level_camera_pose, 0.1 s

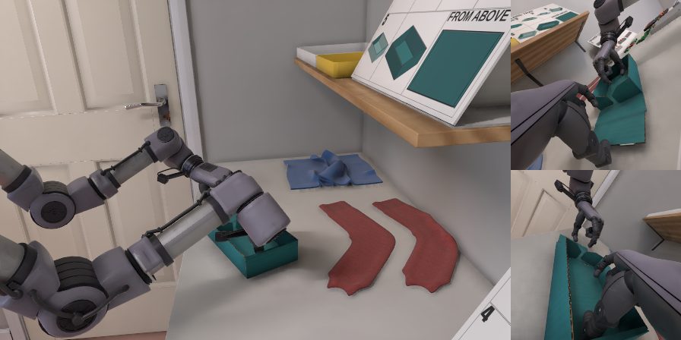R -20 471 781, 1 94 34, -1 -34 94, 43, tips 14 7 113, 24 84 119, 5 44 74, -11 40 66, -27 38 59. L -100 457 939, 39 90 -16, -73 42 54, 42, tips 16 -8 118, 24 -85 119, 5 -44 74, -11 -40 66, -27 -37 59. Base. Camera 490, -2 35 94, 100 6 0
R495618445501594534499466594043t500500500i500500500m500500500r500500500l500500500 L475614485539590484427542554042t500500500i500500500m500500500r500500500l500500500 B500500500

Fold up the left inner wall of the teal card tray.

R494621445500593536499464593052t502490502m500499499l500499499 L475611482540589479430545556038t504496499r500499500
